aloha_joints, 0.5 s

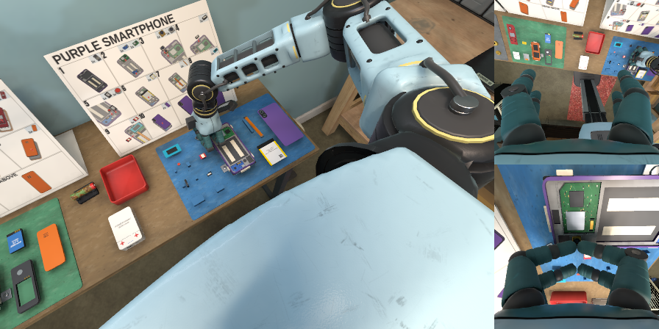R joints 78 48 -108 97 -99 59 60, 458 -193 862, 1 12 -99, -99 14 0, 0, tips 19 -8 110, 19 9 109, -19 9 109, -19 -8 110. L joints 121 28 -88 67 -70 115 -47, 508 172 1317, 0 0 -100, 0 -100 0, 112, tips 19 66 131, 19 -66 131, -19 -66 131, -19 66 131. Torso joints 780. Base. Head -40 64. Camera 102 -43 1460, 33 -28 -90, -65 -76 0
[2.106, 0.495, -1.535, 1.164, -1.228, 2.012, -0.816, 1.00, 0.019, 0.066, 0.131, 0.019, -0.066, 0.131, -0.019, -0.066, 0.131, -0.019, 0.066, 0.131, 1.362, 0.831, -1.886, 1.699, -1.726, 1.025, 1.053, 0.00, 0.019, -0.008, 0.110, 0.019, 0.009, 0.109, -0.019, 0.009, 0.109, -0.019, -0.008, 0.110, 0.780, 0.000, 0.000, 0.000, -0.705, 1.116]

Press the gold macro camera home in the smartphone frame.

[2.106, 0.495, -1.535, 1.163, -1.228, 2.012, -0.816, 1.00, 0.019, 0.066, 0.131, 0.019, -0.066, 0.131, -0.019, -0.066, 0.131, -0.019, 0.066, 0.131, 1.350, 0.820, -1.888, 1.683, -1.730, 1.014, 1.050, 0.00, 0.019, -0.003, 0.106, 0.019, 0.002, 0.105, -0.019, 0.002, 0.105, -0.019, -0.002, 0.106, 0.780, 0.000, 0.000, 0.000, -0.704, 1.115]
